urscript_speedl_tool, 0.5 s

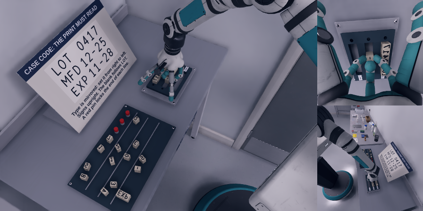R 39 813 669, -8 99 -6, -8 5 100, 88, tips 0 -119 127, 112 -36 129, 10 13 147, 13 -17 94, -16 -5 146. Base. Camera 849, 0 83 55, 100 0 0

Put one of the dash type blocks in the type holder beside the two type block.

speedl(in_tool([0.000, 0.000, 0.000, 0.00, 0.00, 0.00]), a=5)
rq_move(104)
set_thumb([0.000, 0.000, 0.000])
set_index([0.000, 0.000, 0.000])
set_middle([0.019, 0.021, 0.006])
set_ring([0.000, 0.000, 0.000])
set_little([-0.024, -0.012, 0.006])
set_base([0.000, 0.000, 0.000])
